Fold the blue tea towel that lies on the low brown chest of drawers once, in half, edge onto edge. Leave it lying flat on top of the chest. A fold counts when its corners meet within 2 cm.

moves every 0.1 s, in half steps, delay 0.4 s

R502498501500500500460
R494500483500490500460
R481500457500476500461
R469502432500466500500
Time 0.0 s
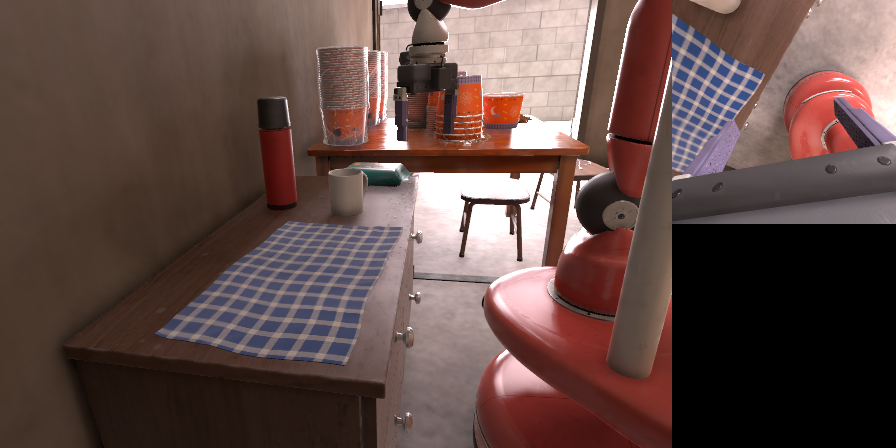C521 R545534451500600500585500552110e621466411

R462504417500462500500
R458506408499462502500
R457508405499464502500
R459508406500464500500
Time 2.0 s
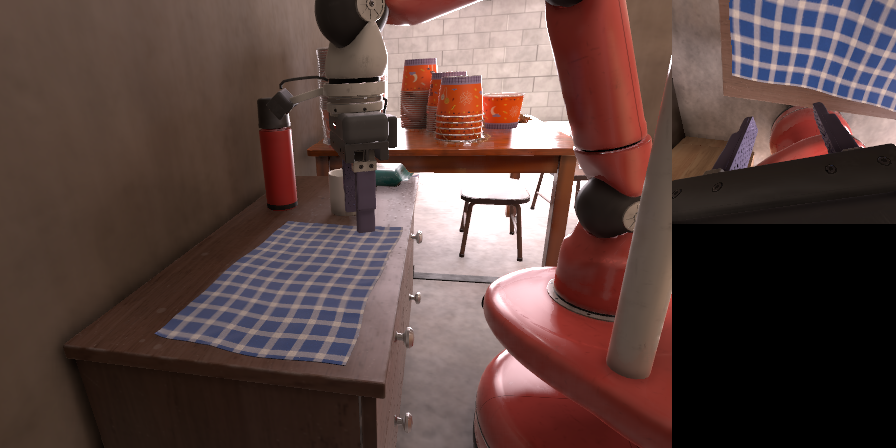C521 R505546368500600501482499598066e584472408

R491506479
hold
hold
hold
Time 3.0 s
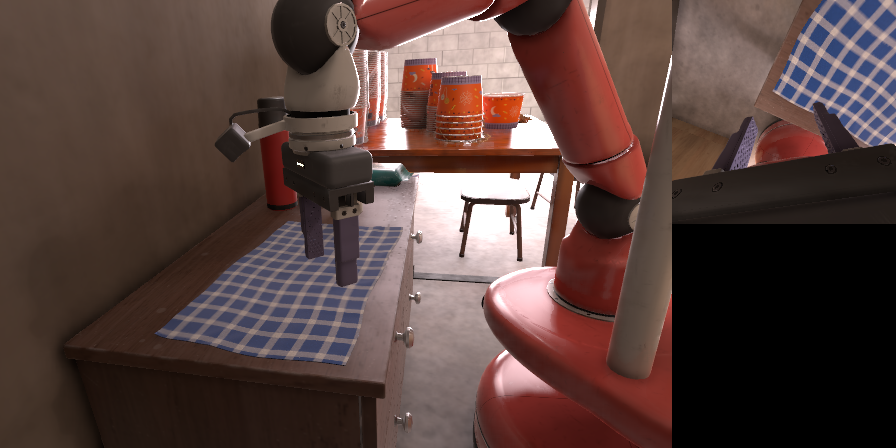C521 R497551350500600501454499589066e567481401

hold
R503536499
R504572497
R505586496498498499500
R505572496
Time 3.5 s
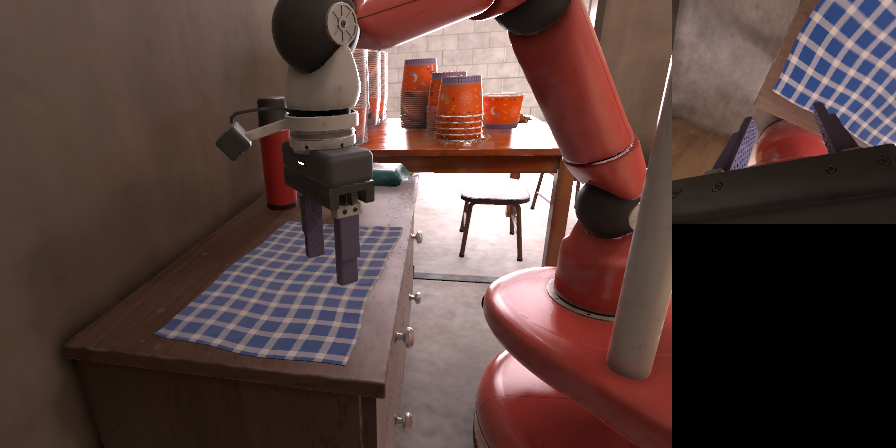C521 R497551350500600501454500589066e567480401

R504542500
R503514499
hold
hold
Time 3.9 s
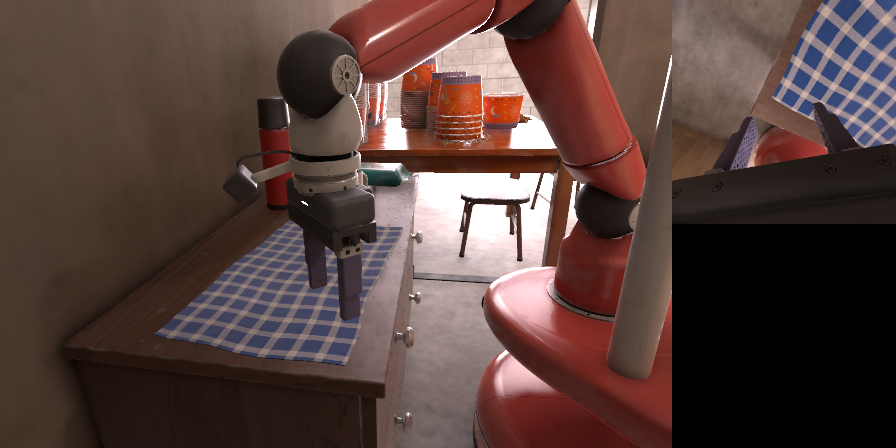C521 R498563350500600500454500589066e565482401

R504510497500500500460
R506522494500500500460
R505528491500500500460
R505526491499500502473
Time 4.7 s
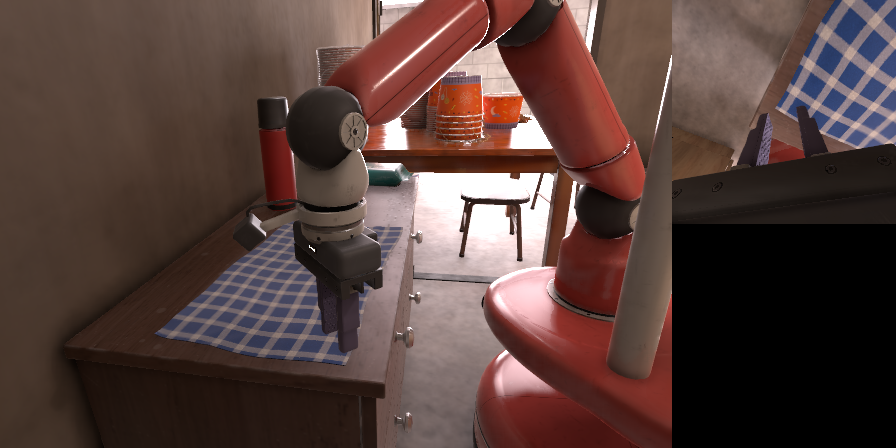C521 R499573348500600500454500589023e563484400

R502514501
hold
hold
R500504500503500499500
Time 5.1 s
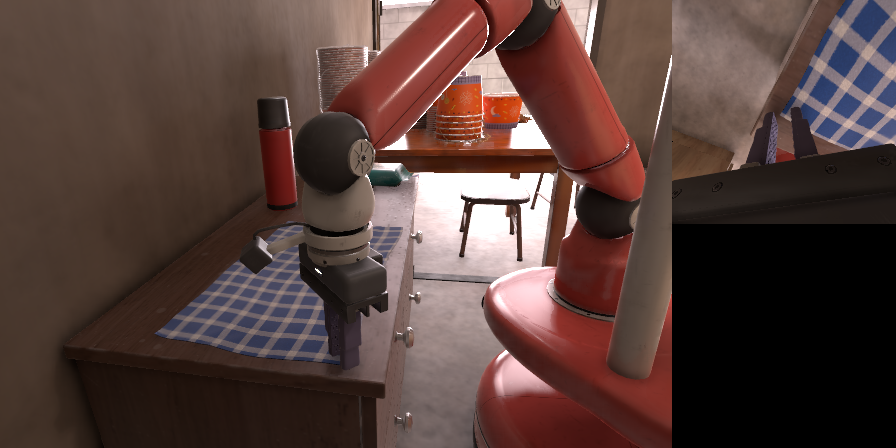C521 R500579347500600499454500589017e561485399

R499504502503500499494
R498504503
R500504504498500499494
R499504506
R500504504500500500495
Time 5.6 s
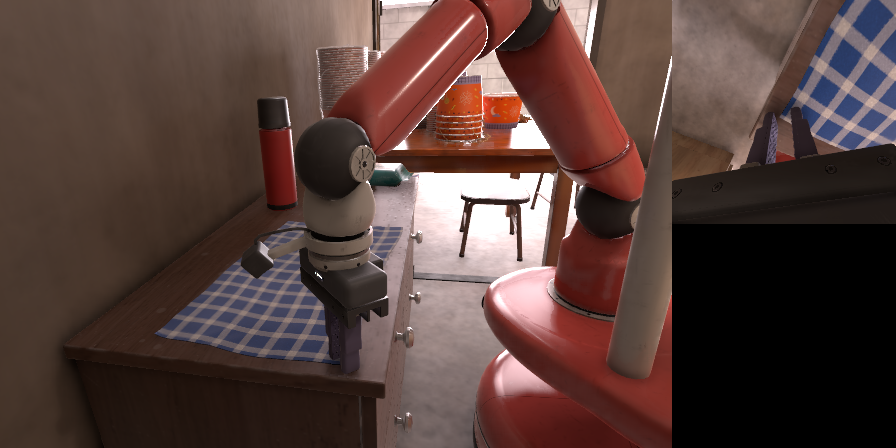C521 R500580347500600500454500589017e561485398

R499504506
hold
R500502504
R500500504
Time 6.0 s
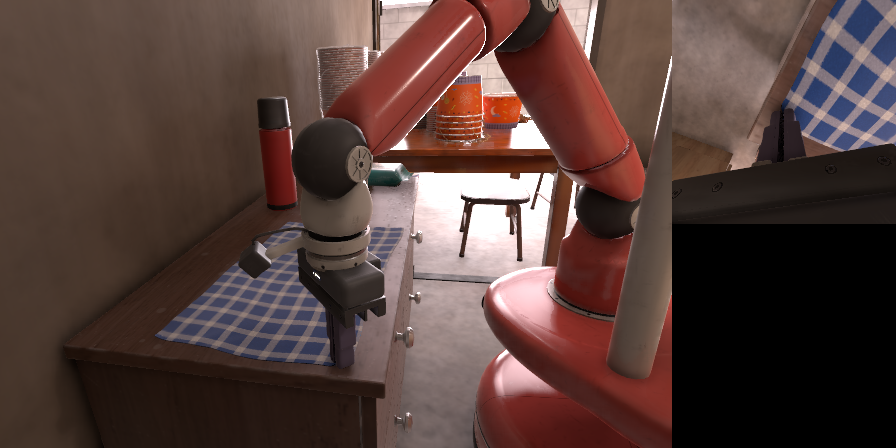C521 R499580347500600500454500589002e561485399

R500494504
R499488506
R495478513
R489470524
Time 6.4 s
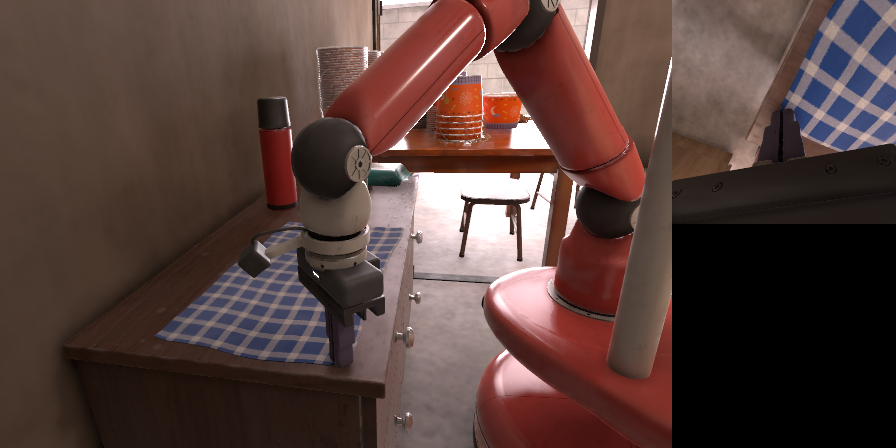C521 R499580348500600501454499589001e561485399

R482468536
R479474541
R486486529
hold
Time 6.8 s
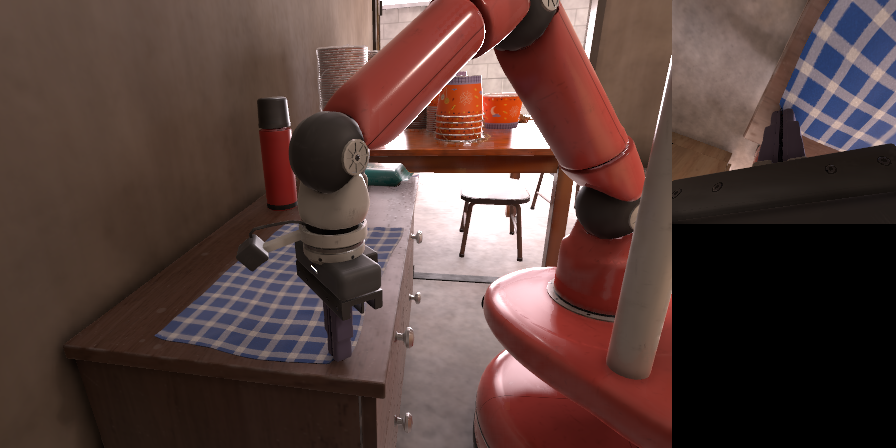C521 R498577350500600501454499589001e562484400

hold
R500498500
R499498506
R488496525
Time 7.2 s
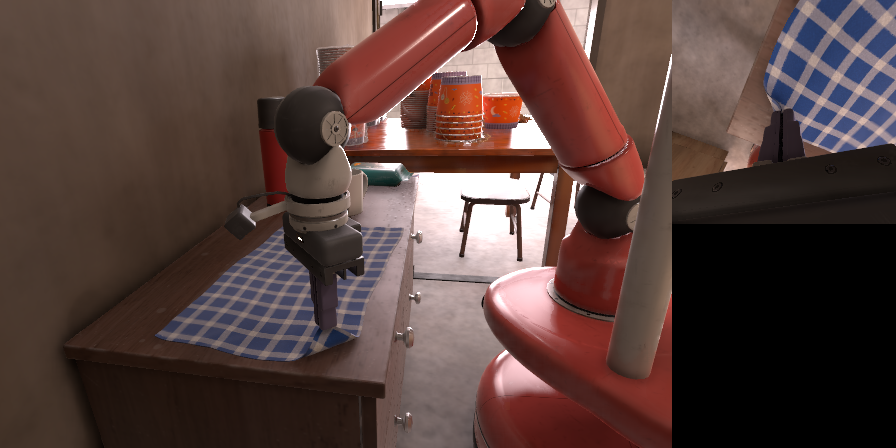C521 R494572356500600501454499589001e562484403

R474494550500502500500
R462492573500514500500
R458494587499526502500
R457494593501534503500
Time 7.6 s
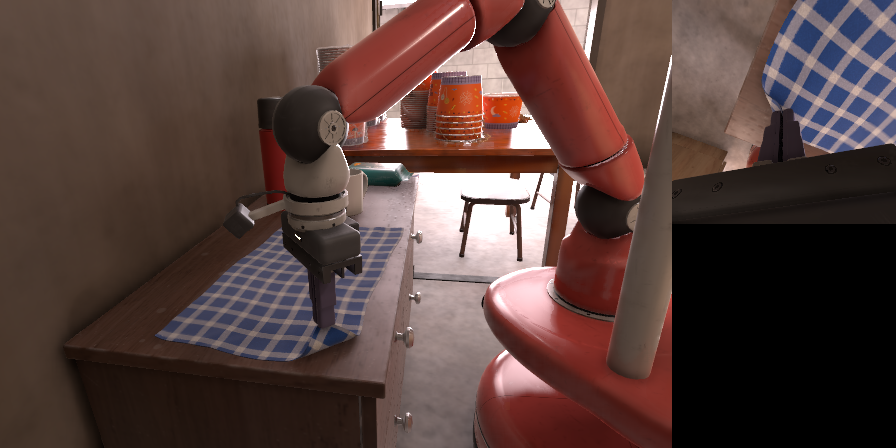C521 R494572357500600501454499589001e562484403

R462496596501536503500
R472498599501538503500
R479498603502538505500
R488498603502538505500
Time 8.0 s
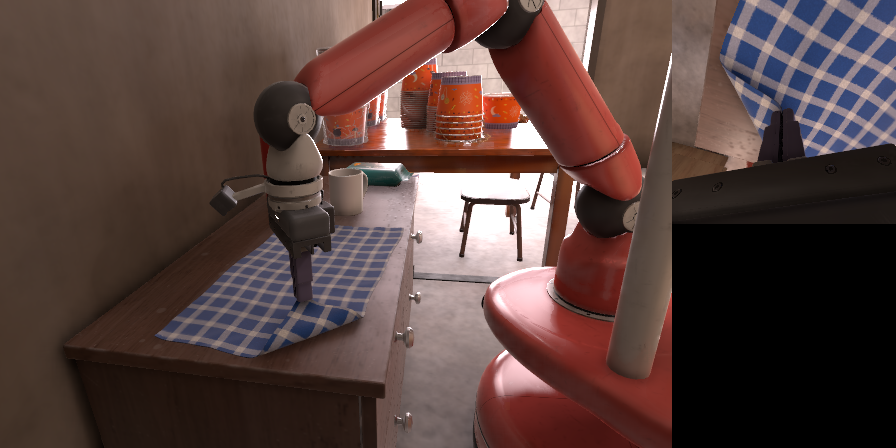C521 R486571373499600500466499594001e561484408

R497498604501538503500
R506498604501538503500
R516498603503536504500
R527498600503536504500
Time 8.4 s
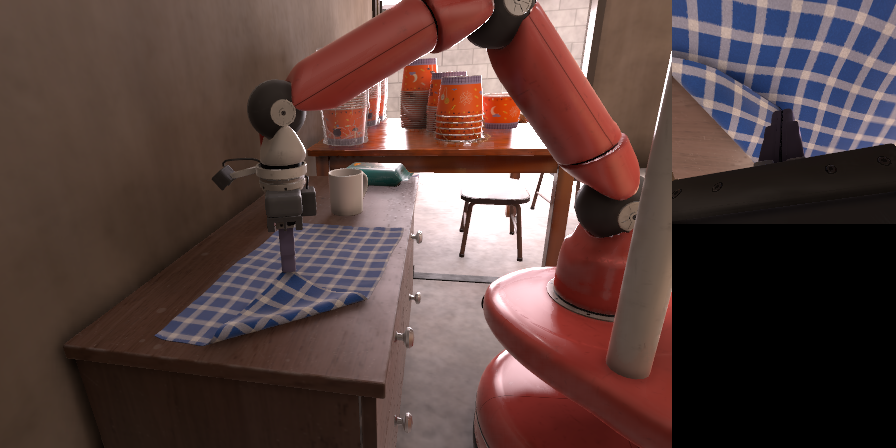C521 R480571394497600502492498600000e561484414

R539498595501538503500
R550498590501538503500
R563498584501538503500
R575498572500538504500
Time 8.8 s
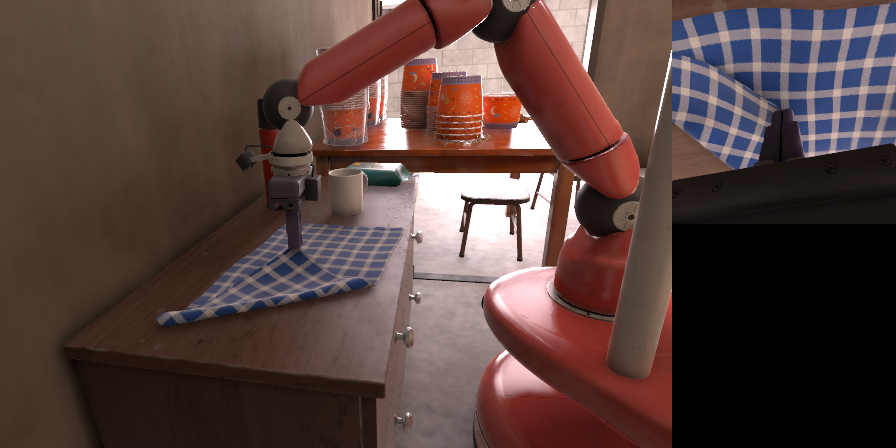C521 R483571418496600504523498597000e567481421

R583500560503538504500
R590502548503536504500
R591504542501536503500
R582504525501538503500
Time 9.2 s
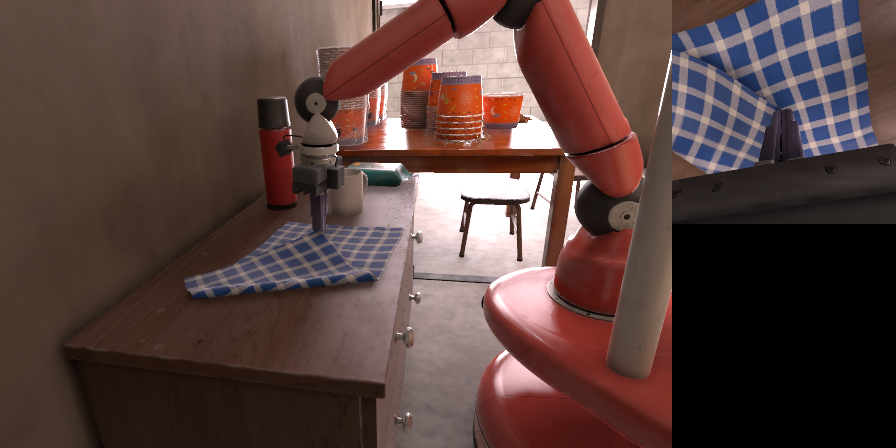C521 R493571434495600505546498589000e574477424

R568504510501536503500
R540502502500522500500
hold
hold
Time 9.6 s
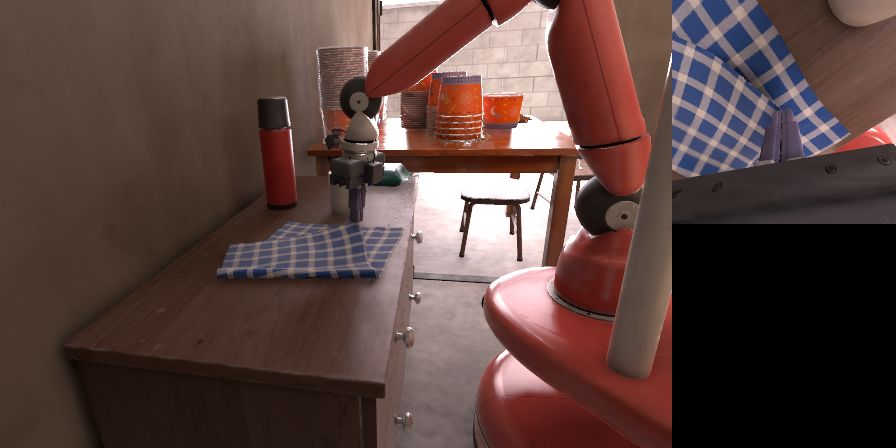C521 R511572444493600507568499573000e587471423

R501498498
hold
hold
R501498498
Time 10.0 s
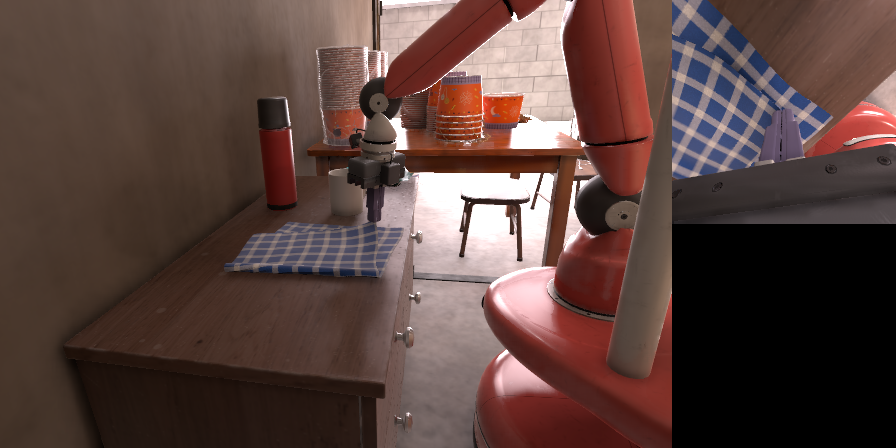C521 R518573445494600508577500563000e594469421

hold
R501498498
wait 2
R510502503500506500500
R519506506502510501500
R529508509501512503500
R533510511499512502500
R537510512500512500500
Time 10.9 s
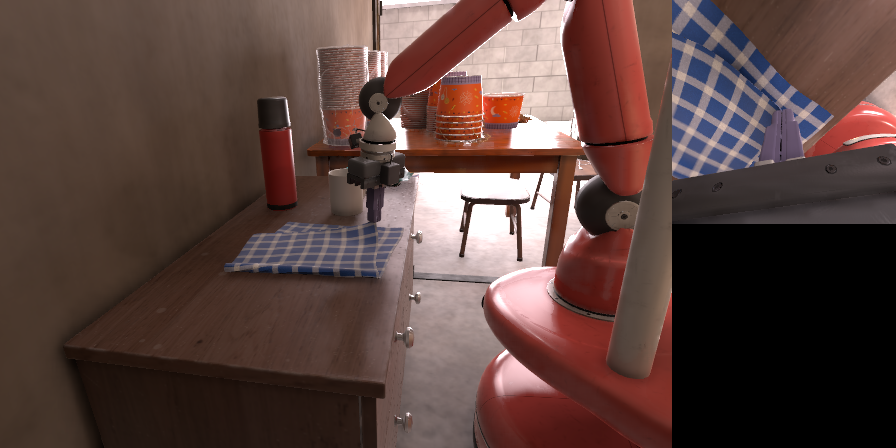C521 R518573444494600508577500563000e594469421

R537510512500512500500
R539508508500512500500
R537508507500512500500
R531504506502512501500
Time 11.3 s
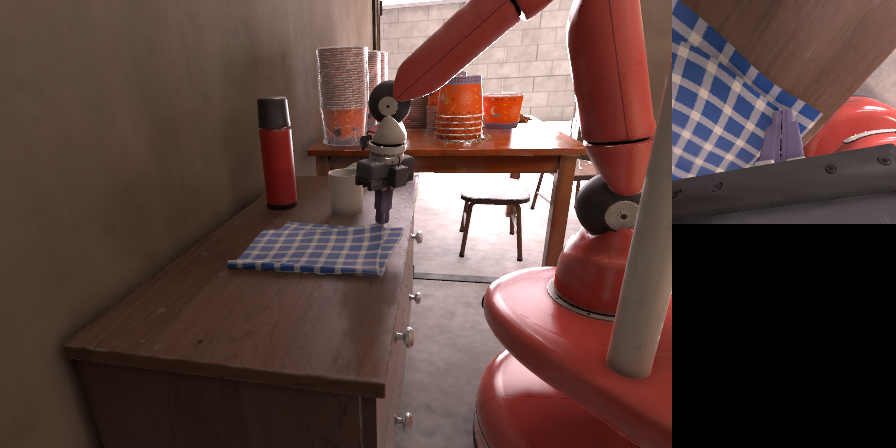C521 R524575446494599508583500556000e597468420

R523502504500512500500
R515502502
R506500501500502500500
hold
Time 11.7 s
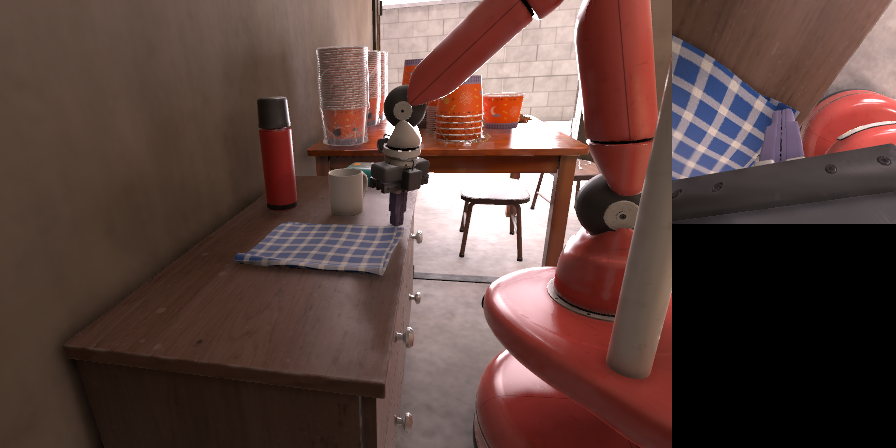C521 R531577448495599509587500549000e601467419

hold
R500498500500500500526
hold
hold
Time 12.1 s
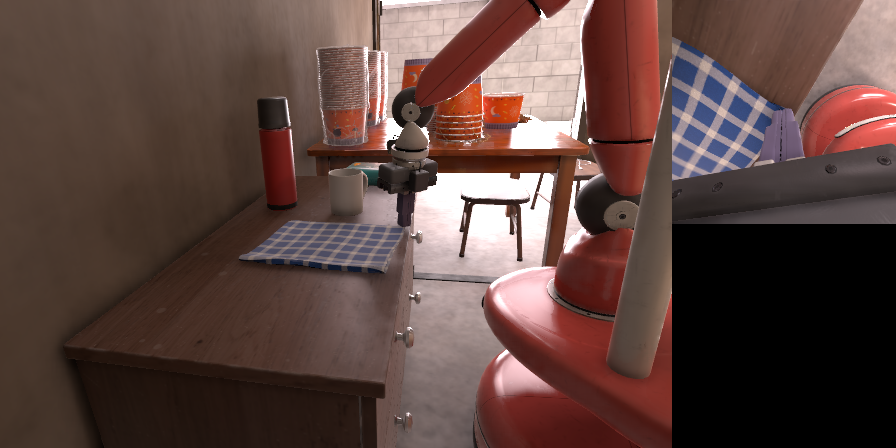C521 R534578449495599509589500545000e602467419

hold
R501494498500500500514
R503476499
R501454498500500500540
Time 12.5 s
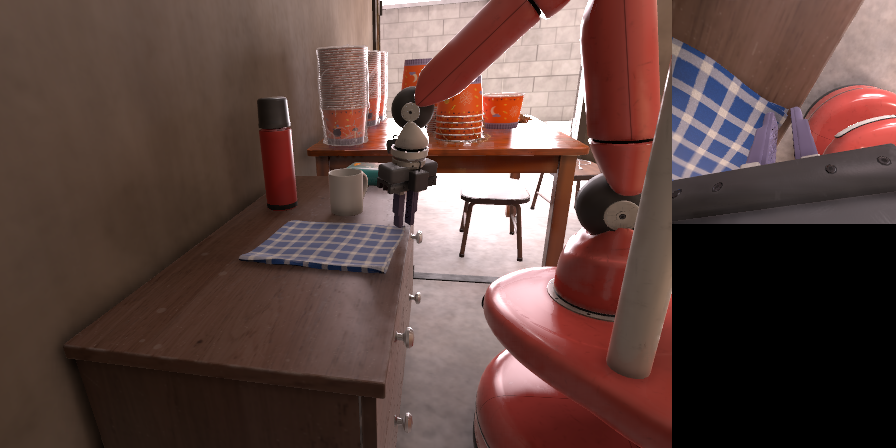C521 R534577449495599509589500545026e602467419

R497430489502498501540
R492416477500494500540
R488410468500490500540
R483414461500488500527
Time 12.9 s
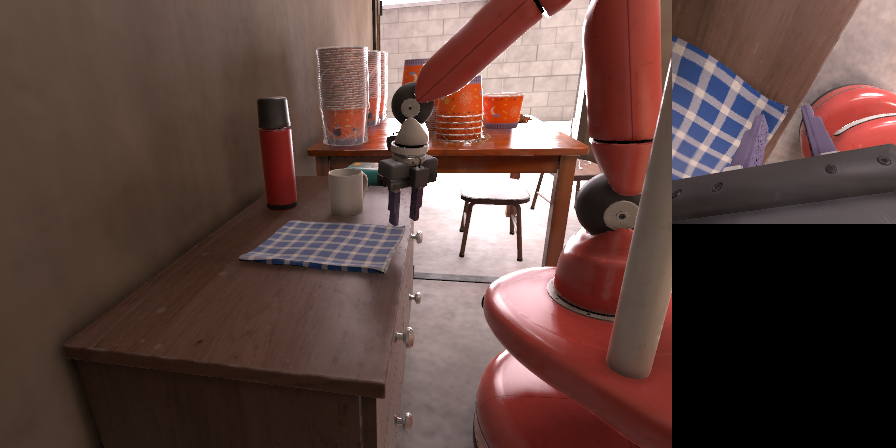C521 R534574449495599509589500545047e603467418

R479416456500486500500
R474420456500486500500
R473430458500486500500
R475446463498488499500
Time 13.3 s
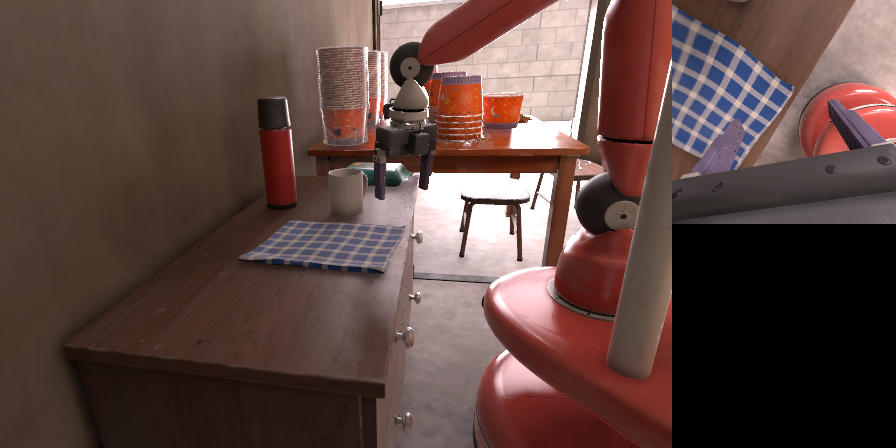C521 R532557444495599510587500549104e611466414

R485470478498492499500
R495490493
R501498498
hold
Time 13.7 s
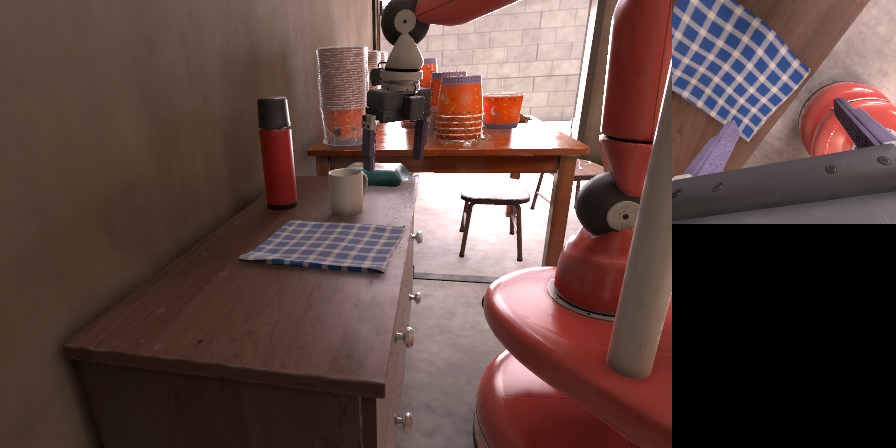C521 R526541434494599509581500558110e614466412

hold
hold
hold
hold
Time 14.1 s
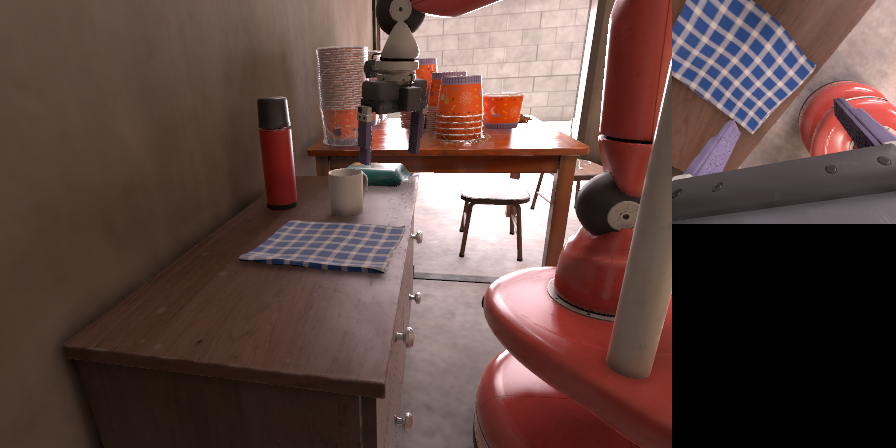C521 R525539432494599508580500560110e613466412

hold
hold
hold
hold
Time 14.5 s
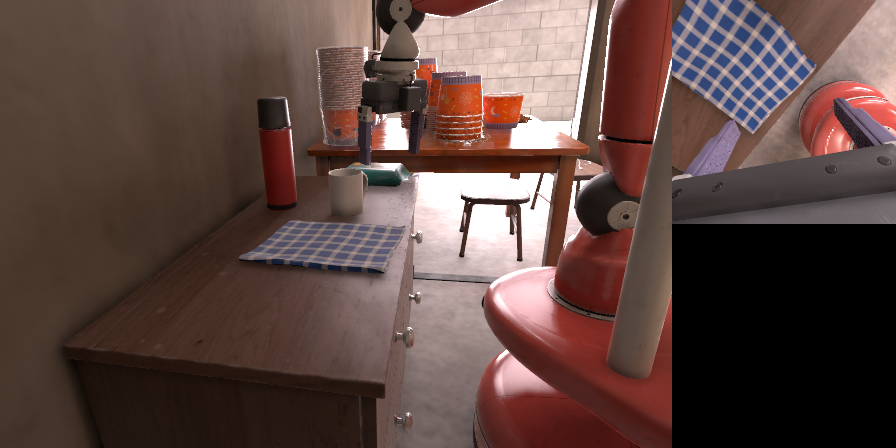C521 R525539432494599508580500560110e613466412

hold
hold
hold
hold
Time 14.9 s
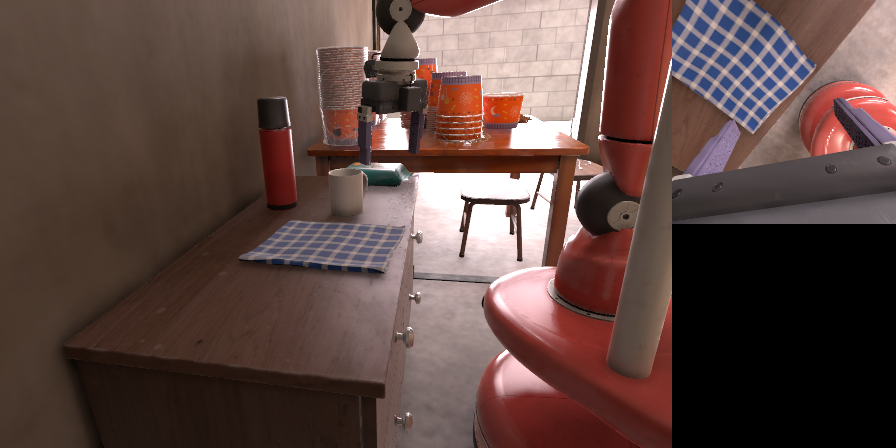C521 R525539432494599508580500560110e613466412

done
